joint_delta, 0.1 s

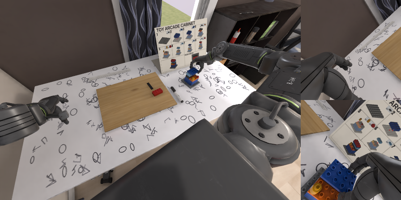R joints 85 91 -105 74 119 -38 -35, 441 -606 805, 0 4 -100, 100 6 0, 42, tips 13 12 104, 20 67 106, 5 66 105, -8 36 47, -18 35 43. L joints 109 50 -116 133 41 -65 90, 478 121 904, 17 -3 -99, -97 17 -17, 81, tips 12 8 104, 20 -86 105, 5 -87 105, -9 -34 55, -18 -33 50. Torso joints 626. Base. Head -33 55. Camera 113 -41 1285, 48 -32 -82, -55 -84 0

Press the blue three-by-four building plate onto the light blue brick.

R499500499499503502497485t502523495i499489499m500487497r500499500l500500500 Lt500500500i500501500m500500500r500500500l500500500 B500500500
